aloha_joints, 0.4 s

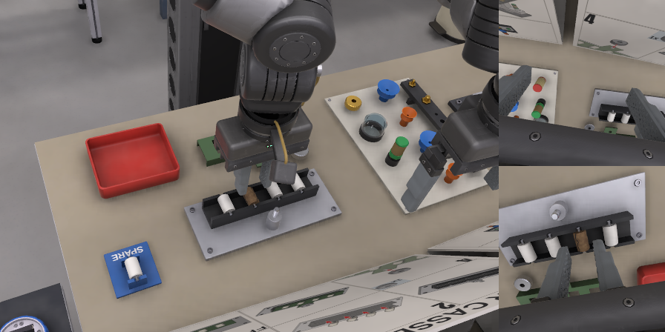R joints 80 18 -111 92 -66 -10 -21, 492 -145 71, 0 0 -100, 8 -100 0, 27. L joints 46 -15 -17 64 7 -112 16, 632 44 178, 0 0 -100, 0 -100 0, 110. Torso joints 892. Camera 856 -351 635, -54 29 -79, 33 94 12
[0.811, -0.261, -0.300, 1.115, 0.115, -1.960, 0.286, 1.00, 1.398, 0.315, -1.934, 1.607, -1.155, -0.177, -0.368, 0.24, 0.892]

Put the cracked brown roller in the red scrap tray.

[0.811, -0.261, -0.299, 1.116, 0.115, -1.961, 0.286, 1.00, 1.388, 0.312, -1.939, 1.596, -1.146, -0.185, -0.376, 0.24, 0.892]
